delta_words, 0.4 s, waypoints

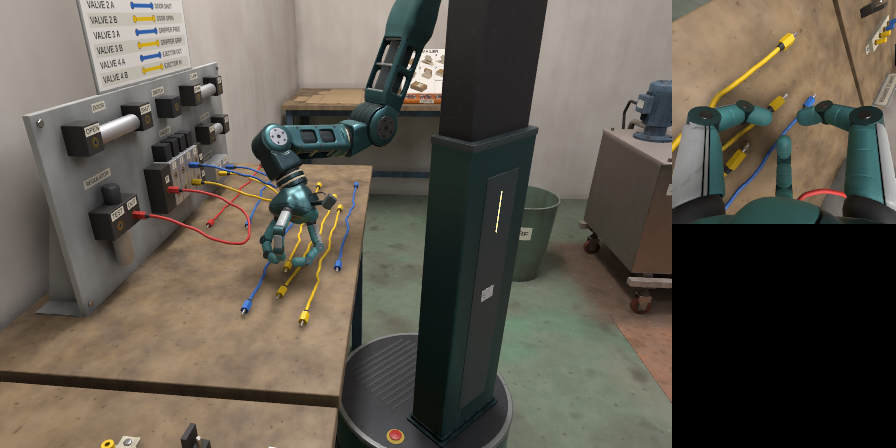R -107 436 774, -17 76 -63, -92 -36 -18, 32, tips 0 -24 137, 21 12 136, -21 12 137. Base. Camera 1290, -1 42 91, 100 2 0

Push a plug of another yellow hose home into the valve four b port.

R left 4 down 46 near 25 tipnear 1 cw 2 tipright 2 open 1t500500500i500500500m500500500 B500500500
